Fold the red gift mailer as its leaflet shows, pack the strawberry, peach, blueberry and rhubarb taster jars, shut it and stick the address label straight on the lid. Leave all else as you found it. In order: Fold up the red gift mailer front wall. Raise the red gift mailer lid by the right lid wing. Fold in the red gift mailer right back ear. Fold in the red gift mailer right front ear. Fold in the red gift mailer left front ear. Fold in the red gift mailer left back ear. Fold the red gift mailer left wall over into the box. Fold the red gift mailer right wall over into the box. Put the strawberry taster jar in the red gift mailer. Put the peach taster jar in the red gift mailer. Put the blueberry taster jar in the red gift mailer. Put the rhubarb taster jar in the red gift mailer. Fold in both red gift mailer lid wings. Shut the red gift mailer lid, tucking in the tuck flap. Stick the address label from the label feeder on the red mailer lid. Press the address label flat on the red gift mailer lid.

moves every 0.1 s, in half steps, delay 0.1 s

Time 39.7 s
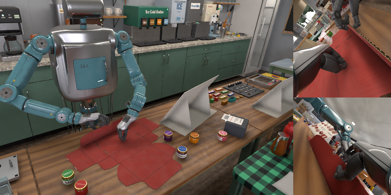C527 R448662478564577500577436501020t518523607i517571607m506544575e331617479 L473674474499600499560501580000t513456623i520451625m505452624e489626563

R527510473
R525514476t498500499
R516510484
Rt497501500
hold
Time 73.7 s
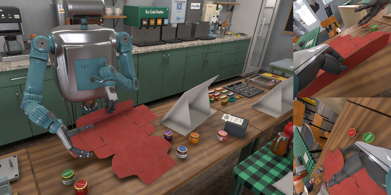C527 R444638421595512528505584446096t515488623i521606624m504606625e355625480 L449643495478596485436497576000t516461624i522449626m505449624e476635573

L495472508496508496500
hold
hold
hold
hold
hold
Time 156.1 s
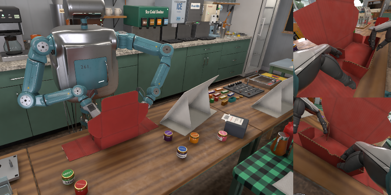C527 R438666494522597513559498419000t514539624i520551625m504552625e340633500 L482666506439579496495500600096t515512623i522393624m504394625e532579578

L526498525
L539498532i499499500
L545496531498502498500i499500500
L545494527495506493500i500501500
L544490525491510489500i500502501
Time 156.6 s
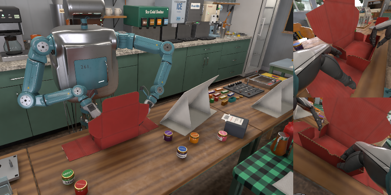C527 R438666494522597513559498419000t514539624i520551625m504552625e340633500 L489666511439579496495501600096t515512623i521392623m504394625e533576582

L531492515493508491500
L515496506498504496500
hold
hold
hold
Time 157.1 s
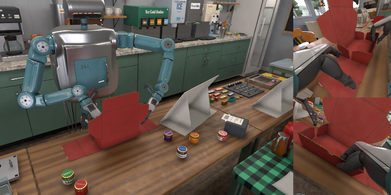C527 R438666494522597513559498419000t514539624i520551625m504552625e340633500 L495664515444582496500505600096t515512623i521394624m504394625e534572585

L503498514493506487500t500499500
L507496527487512474500t500495501i500504501m500502500
L508498535485516468500t500499501i500502501
L509498533485516468500t500493502i500502501m500502500
L509498533485516470500t500490502i500504501m500503500
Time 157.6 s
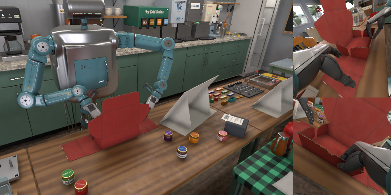C527 R438666494522597513559498419000t514539624i520551625m504552625e340633500 L497664519456589493509512599096t515509624i521397625m504395625e534572592

L510500535485516470500t500496500i500505500m500505500
L508500535483516470500i500502500m500505500
L506502535485516470500t500501499m500505500
L505504533485516470500m500504500
L501504526485516470500i500498498m500505500
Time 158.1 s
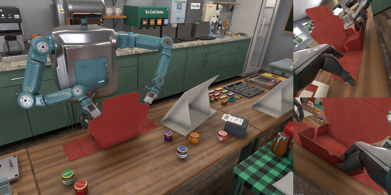C527 R438666494522597513559498419000t514539624i520551625m504552625e340633500 L500664528480597484527521594085t515504625i521405627m504401625e532573607

L499506526485516470500t500499499i500501498m500503500
L499506524485514470500t500497501i500495499
L500508522487512474500t500499500i500495499m500501500
L500506518490512479500t500496500i500502499m500503500
L500504516490510481500t500498499i500507499
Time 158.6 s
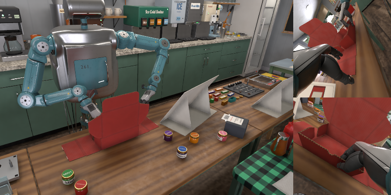C527 R438666494522597513559498419000t514539624i520551625m504552625e340633500 L501665534503596472545524586084t515501625i521399626m504406625e528578619

L499504514490510481500t500497500i500507499m500504500
L498506518490510481500t500496500i500498500
L500506516490510481500t500488500i500503501m500506500
L501506514490510481500t500497500i500503500m500503500
L500508516490510479500t500499500i500502499
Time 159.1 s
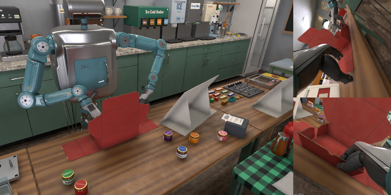C527 R438666494522597513559498419000t514539624i520551625m504552625e340633500 L502666538516592463557522579070t515494625i521406626m504411625e523581627

L500508518488510479500t500501500i501501499m500501500
L500510520487512474500i501503500
L499514524485514470500i500501500
R498500500502500502500 L497516526485516468500t500494500i500504501m500503500e426546555
R500486500506500505500 L496520524485514470500t500499500i500503500m500502500
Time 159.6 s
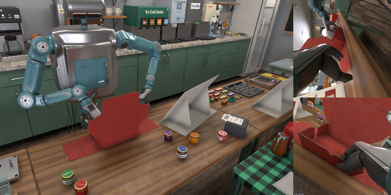C527 R438666494522597513559498419000t514539624i520551625m504551625e340633500 L502668542530581450570517570064t515492625i521411625m504414625e513588638

R504474496508500505500 L494522523485514470500t500498500i500502500
R507466495508500505500 L492520521485516468500t500502500i500502500m500499500
R507466493509500507500 L494516517490512477500i500501500m499500500
R507468493509500507500e531494477 L497508508495504489500
R509468489509500507500t502526488i499480490m501493496
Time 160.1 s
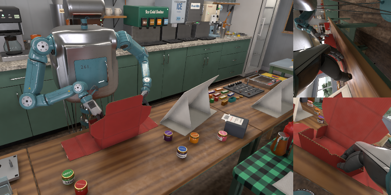C527 R439660493518596519558506419000t514539624i520551625m504552625e345634498 L501672548541565436581506558060t515491625i521415626m504415625e490601649

R507468489509500507500
R509468487509500507500 Lm501500500
R512470485509500507500
R509478489508498505500
hold
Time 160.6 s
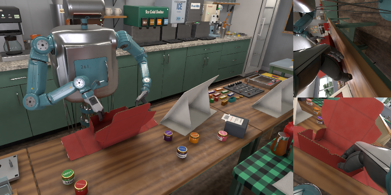C527 R441652490512595527557516420000t514539624i520551625m504552625e353632492 L501673548542564436581505558060t515491625i521415626m504415625e488601649

hold
hold
hold
hold
R498502500
hold
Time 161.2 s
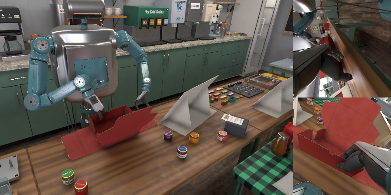C527 R441651490511595529558518420000t514539624i520551625m504552625e355632491 L501673548542564436581505558060t515491625i521415626m504415625e488601649

hold
L509504489
L516506478
R500500500 L521506474
L521504474
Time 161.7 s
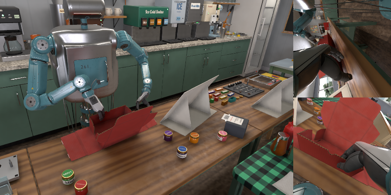C527 R441651490511595529558518420000t514539624i520551625m504552625e354632491 L503673545542564436581505558060t515491625i521415626m504415625e490603647

L519502474
L519500476
L512498483
L505500494
hold
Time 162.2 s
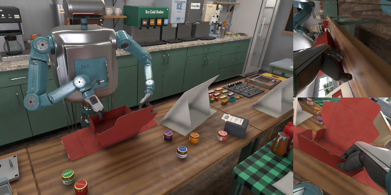C527 R441651490511595529558518420000t514539624i520551625m504552625e354632491 L507673539542564436581505558060t515491625i521415626m504415625e497604642

hold
hold
R495510506496502498500
R491520509494502495500
R491528511492500495500
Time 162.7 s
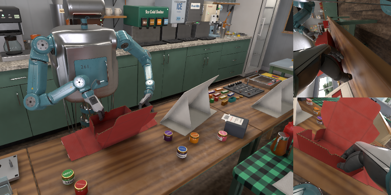C527 R440652491512595527557516420000t514539624i520551625m504552625e354632492 L507674539542564436581505558060t515491625i521415626m504415625e497604642

R493528511492498495500
R493528509493500493500
R493528509493500493500 Lm499500500
R493528507491500493500
R493530507490500495500
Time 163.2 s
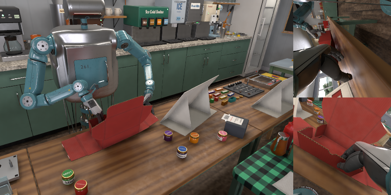C527 R439659493517596521558507419000t514539624i520551625m504552625e346633496 L507674539542564436581505558060t515491625i521415626m504415625e497604642

R495530508492500495500
R495528506492500495500
R496528504494500495500
R496526502496500498500
R498520502
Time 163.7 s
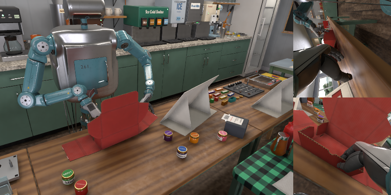C527 R438666494522596514558499419000t514539624i520551625m504552625e341633501 L507674539542564436581505558060t515491625i521415626m504416625e497604642

hold
hold
R498512500 L501484490495500512500m500499500
Rt503526488 L502468484490500521500
L502460480487500525500
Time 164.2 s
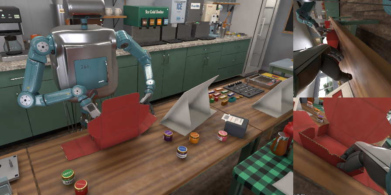C527 R438666494523596513558498419000t514539624i520551625m504552624e340633501 L507672538539565434581511558060t515491625i521415626m504416625e496604642

L498462480489502525500
L494466477491502525500
L493468475496502524500
L489466473498504520500
L487466474498504520500
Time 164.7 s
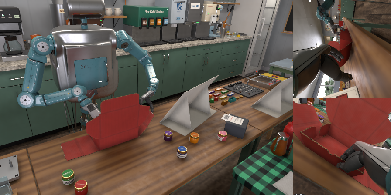C527 R438667494523596513558498419000t515539624i520551625m504551624e340633501 L505662533523567429577531555060t515491625i521415626m504415625e497606641

L487468474500504520500
L483472472502504518500
L479474470504506517500
L479476468504506517500
L479476468507508515500
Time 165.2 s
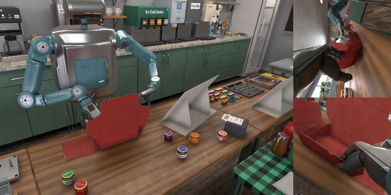C527 R438667494523596513558498419000t515539624i520551625m504551624e340633501 L500655526509571430573543553060t515491625i521415626m504415625e505603636

Rm500494498 L477478467508508515500
L475482465511508511500
L476484463515508510500
L478484463517510508500
L478484463517510508500
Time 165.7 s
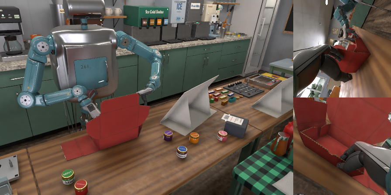C527 R438667494523596513558498419000t515539624i520551625m504551624e340633501 L493650517496578437572546552060t515491625i521415626m504415625e515599626

L478488461517510508500
L478492461519510508500
L478494461519510508500
L480496462519508506500
L487498474
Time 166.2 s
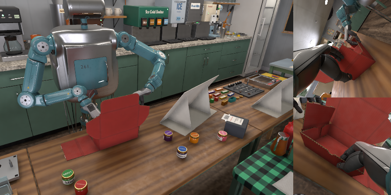C527 R438667494523596513558498419000t515539624i520551625m504551624e340633501 L487648508486586451574542553060t515491625i521416626m504415625e523599612

L495500489506502503500
hold
L500500500500500500500
hold
Li500497500
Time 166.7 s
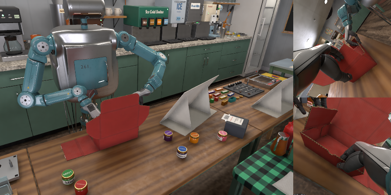C527 R438667494523596513558498419000t515539624i520551625m504551624e340633501 L486648506484588455574540553060t515491625i521417626m504415625e523600607

Li500497499
L498500502504504502500
L495498506509514507500
L491498509509516509500
L483502512507510507500i501497500
L476506514506506503500
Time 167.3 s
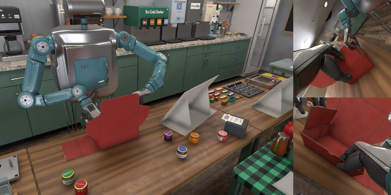C527 R438667494523596513558498419000t515539624i520551625m504551624e340633501 L485648508478589460576541550060t515491625i521416625m504415625e523600606

L475506511506504503500i501497501
L476508503506502503500
L475512493506502503500
L475518487506504505500
L479520486506504505500i500498500
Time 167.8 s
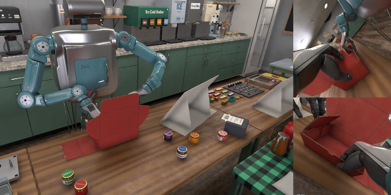C527 R438667494523596513558498419000t515539624i520551625m504551624e340633501 L478649510474590466577541549061t515491625i521415626m504415625e523602604

L479522486506502503500
L481524486506502503500
L485526486506504503500t500499500i501500500m500501500
L487528489508504505500t500493500i500504500m500503500
L491522491t500486499i500509500m500505500
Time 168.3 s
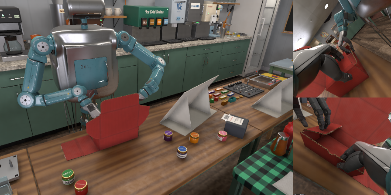C527 R438667494523596513558498419000t515539624i520551625m504551624e340633501 L473655507470591471577541549061t515491625i521415626m504415625e521607598

L496512496504502500500t501482498i499512499m500507499
Lt500504500i500499500m500499500
L500502498500500500500t500508500
Lt500510500i500494500
Rt501526488 Lt500505500i500496500m500499500
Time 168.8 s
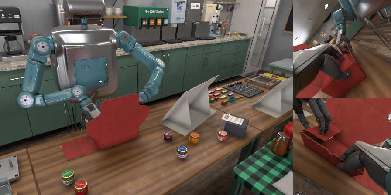C527 R438667494523596513558498419000t515539624i520551625m504551625e340633501 L472658506468591474577541549052t515486624i521419625m504418625e520609596

L500504498502500498500t500499500i500499500
L498512496513502489500t500493500i500504500m500501500
L499522492524504480500t500487499i500508500m500503500e506496458
L501528490527502475500t501480497i500513498m500507499
L505530492523500470500t501480496i500514498m500508499
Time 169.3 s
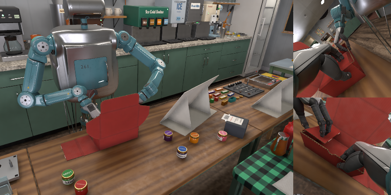C527 R438666494523596513558498419000t514539624i520551625m504551625e340633501 L472660506474595482580532551050t515484624i521419626m504418625e521608592

L507528495519500472500t500489498i500508499m500505499
L506528497517500476500t499491499i500508499m500505500
L508526499512500479500t499491499i499509499m500505500
L512524503510500483500t500491499
L515524508t500491499m500504500
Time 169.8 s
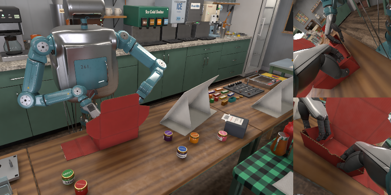C527 R438666494523596513558498419000t514539624i520551625m504551625e340634501 L474665505495600498584505554030t516473623i522429624m504427624e521607583

L519526510t500492498
hold
L515526508
hold
hold
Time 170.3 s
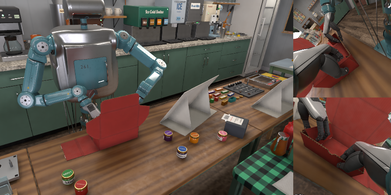C527 R438666494523596513558497419000t514539624i520551625m503551625e340634501 L475666506498600498585503553027t516469622i521428624m504426624e521606583

R498512500507498507500e505496488
R500512496513498509500
R503512494515500512500
R503512494515500512500
hold
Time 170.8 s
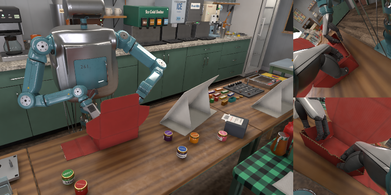C527 R438667493519596521558506419000t514538624i520550625m504551624e342633499 L475666506497600498585503553027t516469622i521427624m504426624e521606583

hold
R500512498502500504500
hold
hold
L510518505502498502500
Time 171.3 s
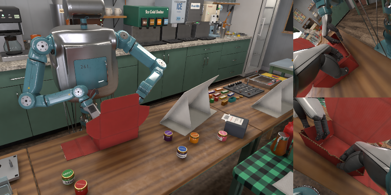C527 R438667493517596523558509419000t514538624i520550625m504551624e344633498 L475666506497600498585503553027t516469622i521427624m504426624e521606583

L504508502497498508500t500496499i500506499m500503499
L498502500493500511500t500499500i500502500m500501500
Rt501528487m501496498 L494494497491500513500t501500500i500499500m500499500
L490486495490500515500t501500500m500498500
L489482493490500515500t501500500i500498500m500497500
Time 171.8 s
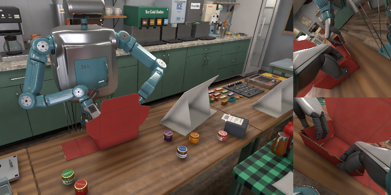C527 R439667493516596523558510419000t514537624i520549625m504550624e344633498 L474665506488599493583514553032t515473623i521426625m504425625e521607586

L490486495493500511500t501498499i500498500m500497500
Lt500497499i500496500m500496500
Lt501495498i500496500m500498500
Lt501493498m500501500
Lt501492498i500498500
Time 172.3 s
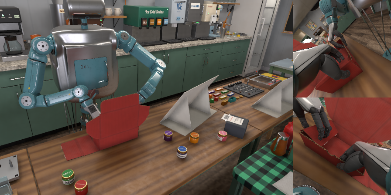C527 R439667493516596523558510419000t514537624i520549625m504550624e344633497 L472663505482598489582521553043t515480623i521421625m504421625e521608588

Lt501491498i500501500
R500512498 Lt501490498i500502500
R503510494 Lt501490498i500503500m500502500
R503510492 Lt501489498
Lt502488498
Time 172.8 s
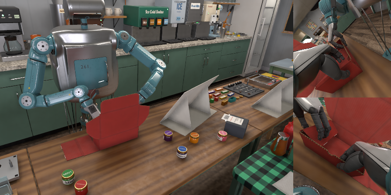C527 R439667493516596524558510419000t514537624i520549625m504550624e344633497 L472663505482598489583521552042t515479623i521423625m504422625e521608588

Lt502487497m500502499
Lt502487497i500501500
Rt502528487m500497499 Lt502487497
Lt502487497
Lt502486497i500501500
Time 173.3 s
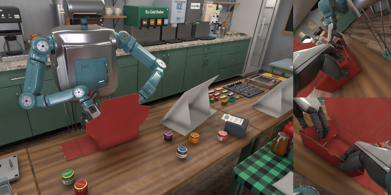C527 R439667492516596524558510419000t514538624i520549625m504550624e344633497 L473663505482598489583521553039t516478623i521423625m504423624e521608588

L494498497500500500500t502483496i500504500m500504500
L496504496505500494500t502482496
L496508496507502491500t501494500i500501500m500500501
L496512496507502489500t500493500i500504500m500500501
L498516498507502489500t500488498i499508499m500503500
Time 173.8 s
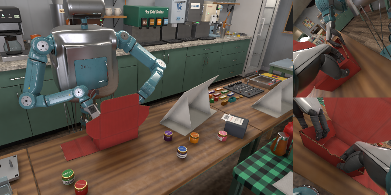C527 R439667492516596523558510419000t514538624i520549625m504550624e344633497 L473664505487599492584515553035t516475623i521425625m504425625e521607586

L502518498509502487500t501477493i499514497m500507498
L502516498509500487500t502477493
Lt501479494i500511498m500506499
Lt500486497i500506499m500503500
L494506495t499491498i500502500m500500501
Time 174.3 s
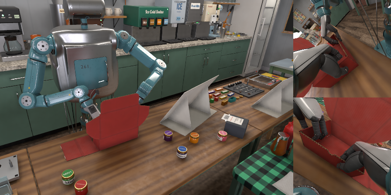C527 R439667492516596523558510419000t514538624i520549625m504550624e344633497 L475666506497600498585503553017t516467622i521436623m504433623e521607583

Lt499496500i500498501m500498501
Lt499500500i500495501m500496501
Lt498501501i500495501m500496501
Lt499502501i500495501
Lt499501500m500498500
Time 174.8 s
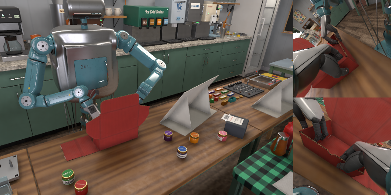C527 R439667492516596523558510419000t514538624i520549625m504550624e344633497 L474667505496600498585504553026t515472624i521431625m504429625e521607582

Lt499501500
Lt500498500i500501500m500501500
L502502498500500498500t500495499i500504499m500502500
L504506500503500494500t501485496i500510498m500505499
L508508501505500494500t502476492i500516496m500508498
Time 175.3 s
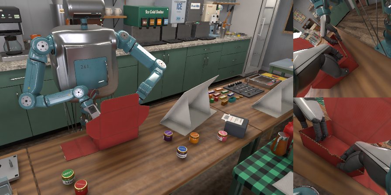C527 R439667492516596523558510419000t514538624i520549625m504550624e344633497 L474667505497600498585503553027t515472624i521430625m504429625e521607582

L508508501502500496500t503474490i499517495m501509497
L504506500t502477491i499514496m501507498
Lt501480492m500505499
Rt503529486 Li500509497
L496502496t502481492i500510497m500503500
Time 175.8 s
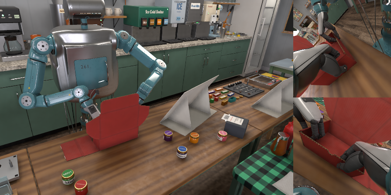C527 R439667492516596523558510419000t514538624i520550625m504550624e344633497 L476668506500600500585500553004t516460621i520441623m504440622e521607582

hold
Lt501482493i500509497
Lt501485495i500507498m500501500
Lt500488496i500505498m499500500
Lt501482492i499509496m500502499
L496506498t502480491i499510496m500503499
Lt502478491i499512496m501505499
Lm500505498
hold
Lm500505498
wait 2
L496504496t501484494i500508497m500503499
L496502496t500495498i500502499m500501499
L494492495t500501500i500499500m500499500
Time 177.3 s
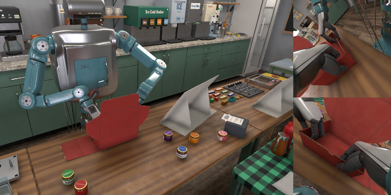C527 R439667492516596523558510419000t514538624i520550625m504550624e344633497 L476668506500600500585500553004t516461622i521442624m504441623e521607582

L492480495t500501500i500499500m500498500
L494482495t500500499i500498500m500498500
L498490498t500499499i500498500m500498500
Lt500504499i500494500m500493500
Lt500513500i500486500m500487501
